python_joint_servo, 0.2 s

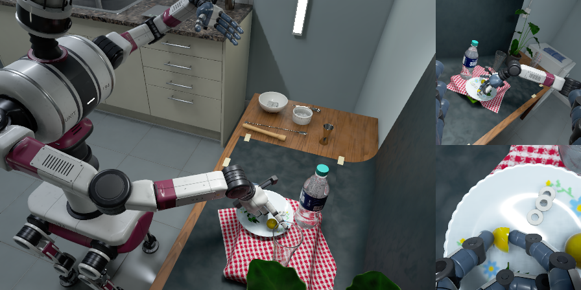R joints 81 3 107 43 -104 -55 79, 765 43 61, 32 44 -84, 72 -69 -8, 15, tips 0 -25 147, 23 104 128, 0 8 147, -23 -22 97. L joints 160 102 64 114 -42 -56 73, 483 358 484, 60 -78 -19, -71 -63 31, 126, tips 0 76 145, 23 -74 147, 0 -74 147, -23 -74 147. Torso joints 169. Camera 842 -612 900, -26 70 -67, 94 35 1
right.servo_j([1.415, 0.053, 1.873, 0.750, -1.817, -0.965, 1.385])
right.gripper.move(0.015)
right.move_thumb(0.000, -0.025, 0.147)
right.move_index(0.023, 0.104, 0.128)
right.move_middle(0.000, 0.008, 0.147)
right.move_ring(-0.023, -0.022, 0.097)
left.servo_j([2.784, 1.772, 1.120, 1.989, -0.734, -0.985, 1.274])
left.gripper.move(0.126)
left.move_thumb(0.000, 0.076, 0.145)
left.move_index(0.023, -0.074, 0.147)
left.move_middle(0.000, -0.074, 0.147)
left.move_ring(-0.023, -0.074, 0.147)
torso.move(0.169)

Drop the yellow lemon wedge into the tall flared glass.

right.servo_j([1.415, 0.053, 1.872, 0.749, -1.819, -0.964, 1.385])
right.gripper.move(0.014)
right.move_thumb(0.000, -0.024, 0.147)
right.move_index(0.023, 0.106, 0.126)
right.move_middle(0.000, 0.009, 0.147)
right.move_ring(-0.023, -0.021, 0.097)
